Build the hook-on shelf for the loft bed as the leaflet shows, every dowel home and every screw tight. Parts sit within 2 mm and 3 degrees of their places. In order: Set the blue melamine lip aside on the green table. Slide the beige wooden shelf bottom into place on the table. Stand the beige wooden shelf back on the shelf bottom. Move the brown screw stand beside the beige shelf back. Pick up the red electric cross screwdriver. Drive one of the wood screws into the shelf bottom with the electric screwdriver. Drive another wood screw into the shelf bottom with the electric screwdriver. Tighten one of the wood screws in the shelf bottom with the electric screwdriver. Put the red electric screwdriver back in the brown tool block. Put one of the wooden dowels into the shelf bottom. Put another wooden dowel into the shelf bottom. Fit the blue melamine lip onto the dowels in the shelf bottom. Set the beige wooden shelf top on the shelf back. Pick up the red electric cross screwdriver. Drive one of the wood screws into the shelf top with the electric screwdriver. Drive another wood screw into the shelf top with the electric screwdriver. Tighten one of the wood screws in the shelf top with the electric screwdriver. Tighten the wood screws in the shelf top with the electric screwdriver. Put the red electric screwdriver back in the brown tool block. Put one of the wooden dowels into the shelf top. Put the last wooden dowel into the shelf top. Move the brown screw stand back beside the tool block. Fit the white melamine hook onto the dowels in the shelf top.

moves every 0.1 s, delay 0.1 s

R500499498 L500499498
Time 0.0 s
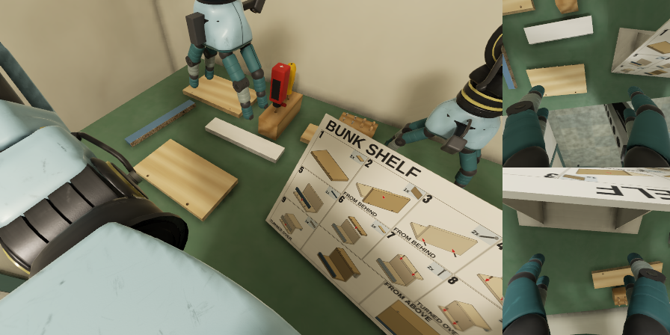C553 R581590317500600500425500566112t519434631i519566631m481566631r481434631e594559245 L489562336500600500574500433112t519566631i519434631m481434631r481566631e417520314 E542552

R500497498 L500497498
R500492499e499492501 L500492498e501492500
R500484499e499485501 L500484499e501484501
R500476499e499476501 L500476499e501476501
R500469498e499471501 L500469498e502471500
R500468498e499470501 L500468498e502470499
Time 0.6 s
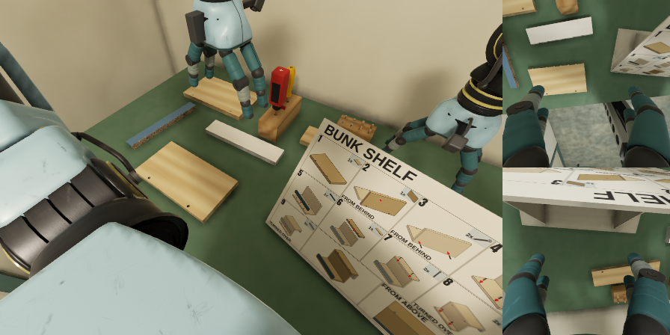C553 R581589317500600500425500566112t519434631i519566631m481566631r481434631e594559245 L489561336500600500574500433112t519566631i519434631m481434631r481566631e417520314 E542552

R500470498e499472501 L500469498e502471499
R500473498e499474501 L500472498e501473500
R500474498e499474501 L500473499e501474501
R500474498e500474500 L500474499e501474501
R500473498e499474501 L500474499e501473500
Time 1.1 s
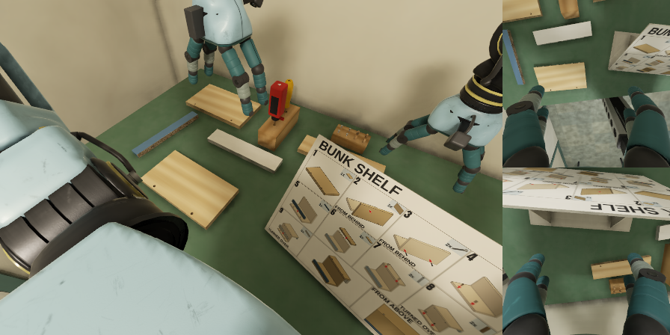C553 R581588317500600500425500566112t519434631i519566631m481566631r481434631e594557245 L489560336500600500574500433112t519566631i519434631m481434631r481566631e417518314 E542552

R500473498e499474501 L500474498e501473500
R500473499e499474501 L500473498e501473500
R500475499e499474501 L500474498e501474501
R500478499e500476500 L500477498e500475502
R500483498e501481499 L500483498e500479502
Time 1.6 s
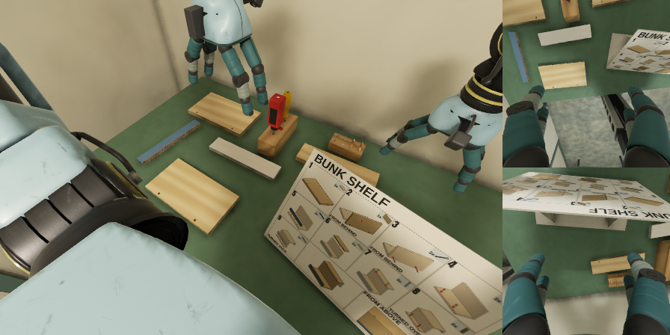C553 R581588317500600500425500566112t519434631i519566631m481566631r481434631e593558246 L489560336500600500574500433112t519566631i519434631m481434631r481566631e417519314 E542552

hold
hold
hold
hold
B498503501
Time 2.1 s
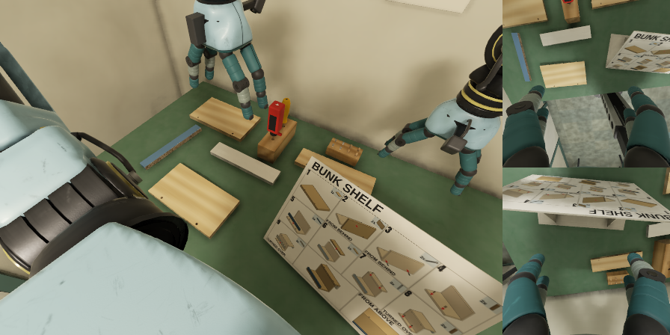C553 R581590317500600500425500566112t519434631i519566631m481566631r481434631e594559245 L489562336500600500574499433112t519566631i519434631m481434631r481566631e417520314 E542552

B495510503
B490520505
B485529508
B480538510
B476546513
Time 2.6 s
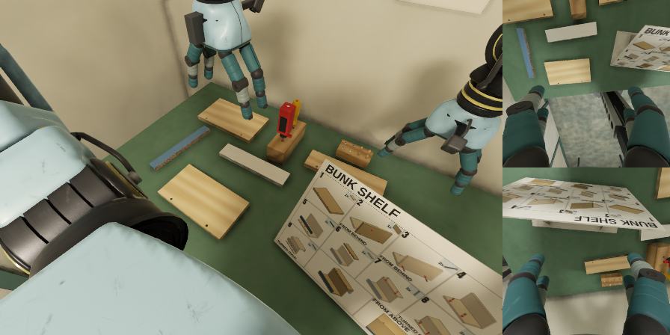C553 R581590317499600500425500566112t519434631i519566631m481566631r481434631e594559244 L489561335500600500574500433112t519566631i519434631m481434631r481566631e418520314 E542552

B472552514
B469556516
B468560516
B467562517
B467562517
